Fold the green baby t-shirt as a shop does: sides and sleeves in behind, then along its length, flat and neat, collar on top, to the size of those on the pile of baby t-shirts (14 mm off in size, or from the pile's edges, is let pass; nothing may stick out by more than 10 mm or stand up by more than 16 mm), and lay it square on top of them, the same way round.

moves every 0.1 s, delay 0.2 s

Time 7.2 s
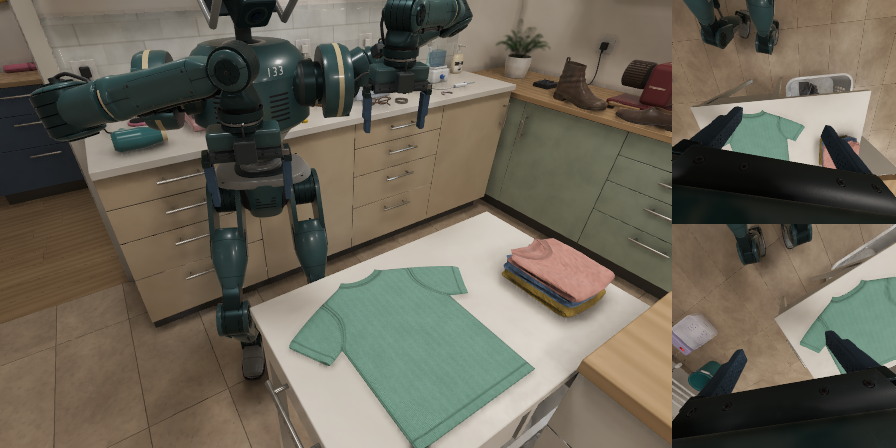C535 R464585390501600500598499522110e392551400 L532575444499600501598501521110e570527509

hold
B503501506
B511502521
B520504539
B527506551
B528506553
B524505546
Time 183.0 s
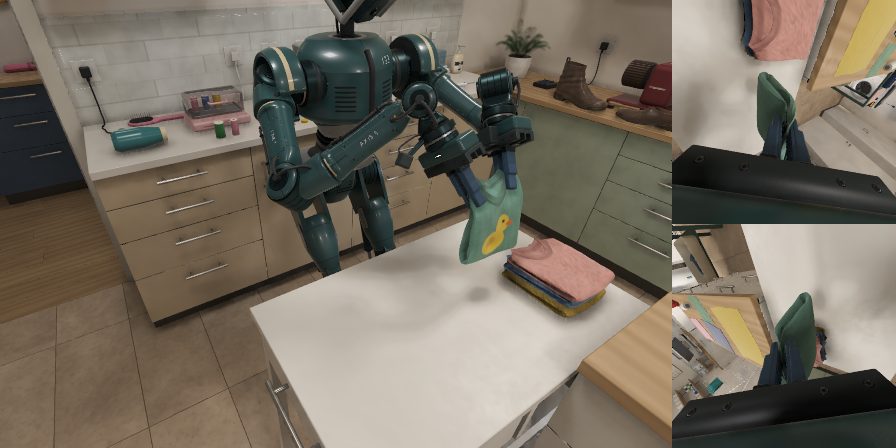C535 R568593396552576462459562567008e479597419 L590597412507577436537438431008e615598500

B513534500
B513532500
B512530500
B511528500
B510525500
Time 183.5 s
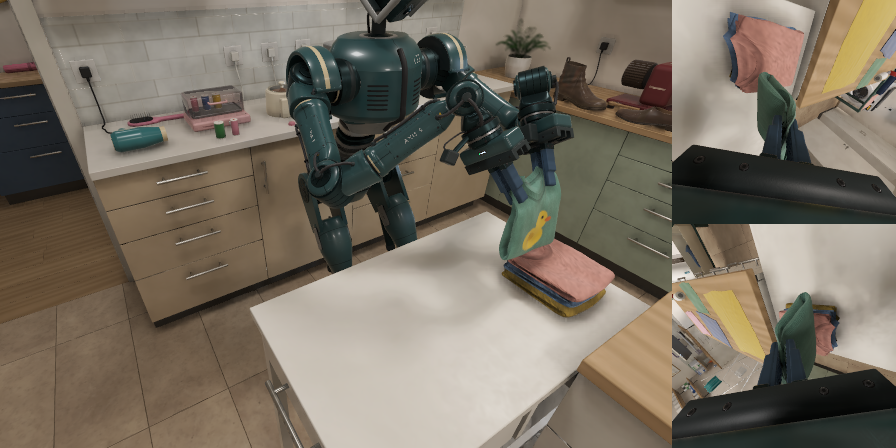C535 R588593400552576462459562567008e500597422 L610597415507577436537438431008e636598503

R500500500 B508522499
B507520499
B506517500
B505513500
B504509500
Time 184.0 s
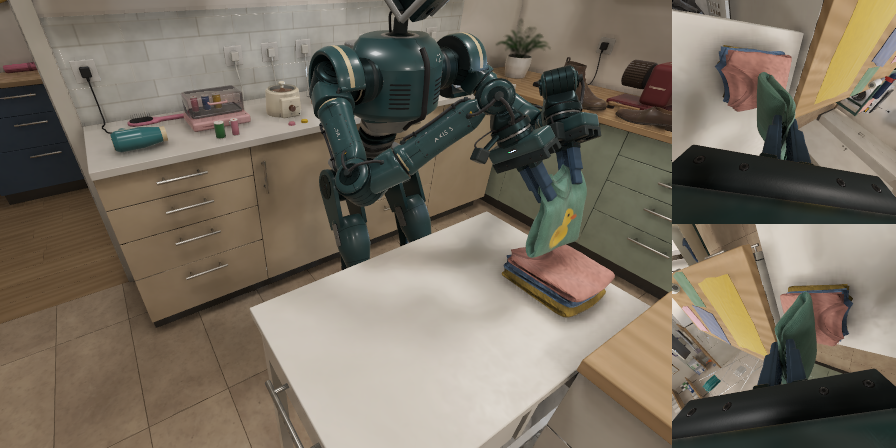C535 R602593402552576462459562567008e513597424 L624597417507577436537438430008e650598505

B503506500
hold
hold
hold
hold
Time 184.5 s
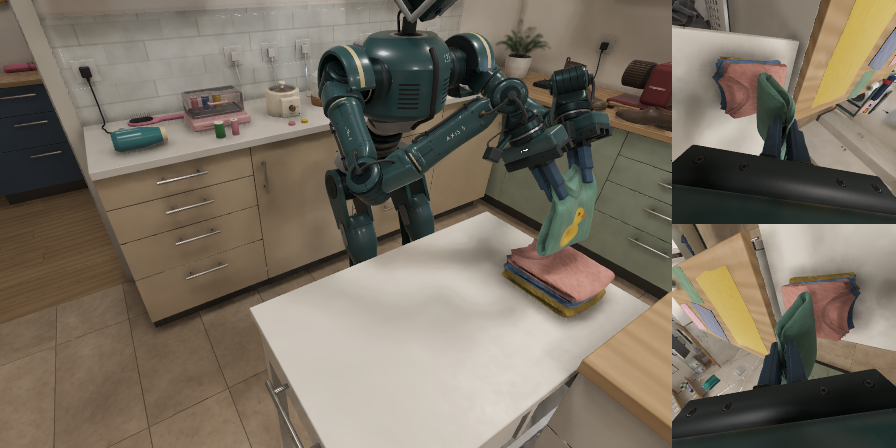C535 R607593402552576462459562567008e518597425 L629597418507577436537438430008e655598506

hold
R503500495 L503500495
R506500490 L506500490
R508501487501500501500 L508500487
R508501487 L508500487501500501500
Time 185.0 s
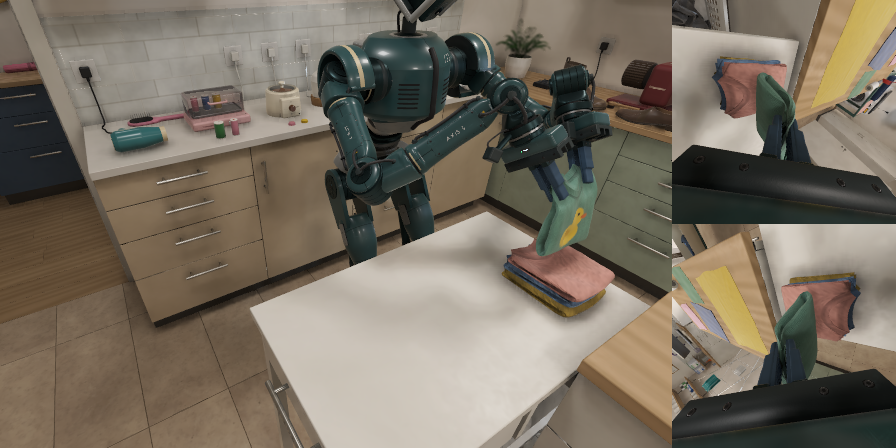C535 R608593401552576462459562567008e519596425 L629597417507577436537438431008e654597505

R508501487 L508501487
R508501487501500500500 L508501486
R509501487501500501500 L508501486501500500500
R508502487501501501500 L508501487
R508503487 L508502487
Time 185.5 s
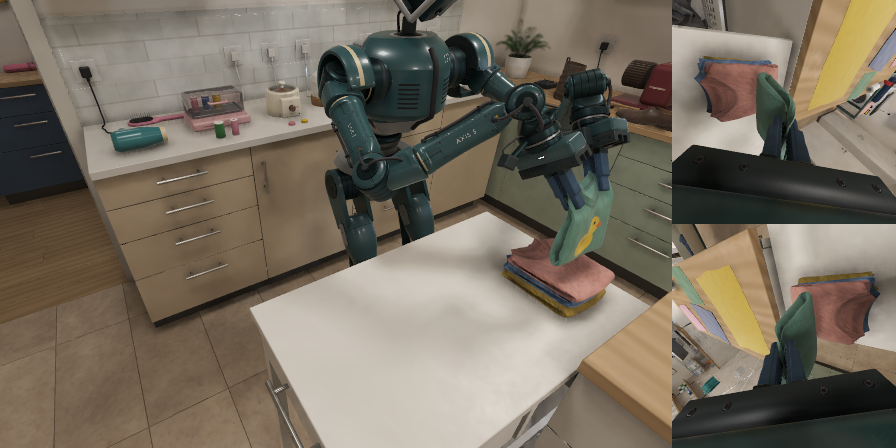C535 R612593394552577463458561568008e522594425 L633598410507577437538440430008e653595503

R508502487 L508502487500500501500
R508502487501500501500 L508502487
R507503488 L508502487501500501500
R508504488501500501500 L508504487
R508505487 L508505487501500500500
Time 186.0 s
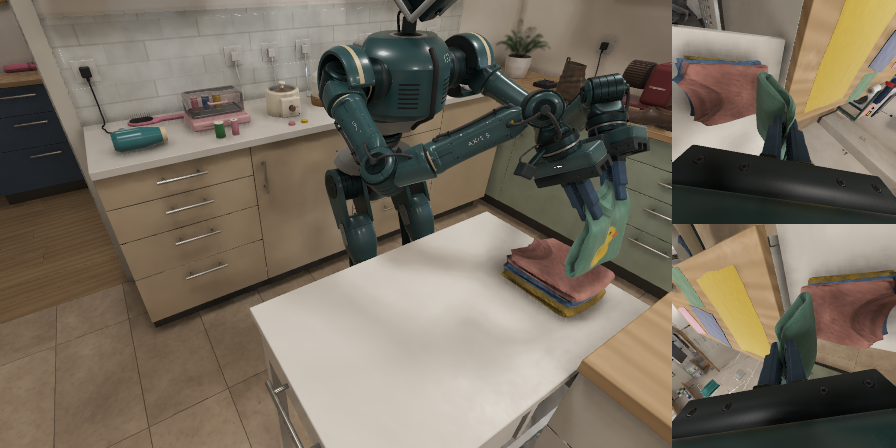C535 R616595387550579464458559569008e527590425 L638599402506578438538441429008e651592499

R508506487501500501500 L508506488501500500500
R507507488 L507506488501500501500
R506507491502500500500 L506507490501500501500
R504507494 L504507493
R502507497501500501500 L502507497
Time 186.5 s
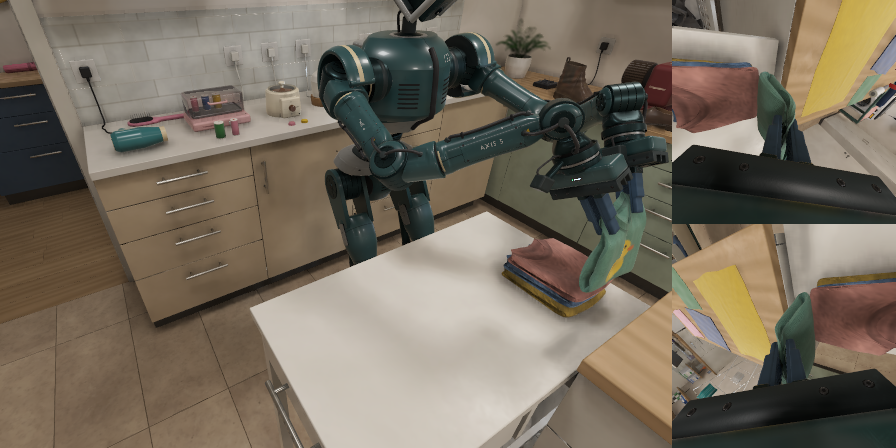C535 R620597380549580465457557570008e531587425 L642602396505580440539443428008e649590496

R500508500 L500508500
R499509501 L500509501
R498510502 L499509502
R498509503 L498509503
R498508504500500499500 L497508504
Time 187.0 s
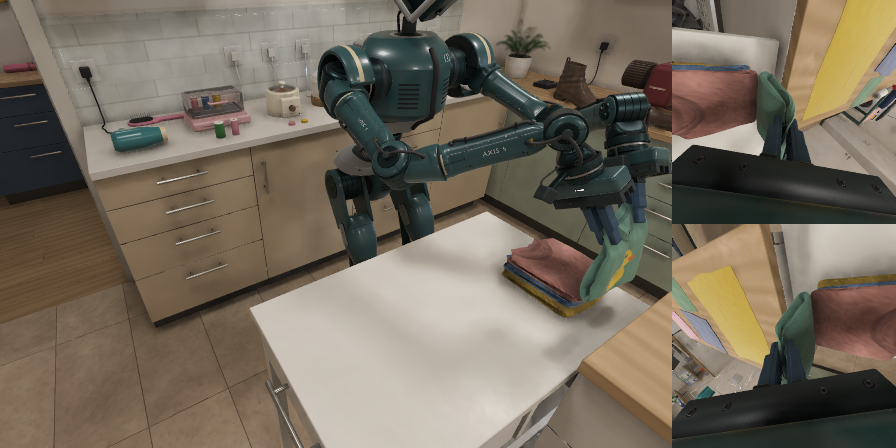C535 R621602379549580466457556571008e531588426 L643606395505580440539443427008e648591496

R496506507499500499500 L496507507
R493505510 L494506511499500499500
R491506513499500500500 L492505513
R491506515499500499500 L491505514499500500500
R492506513498500499500 L491506513498500499500
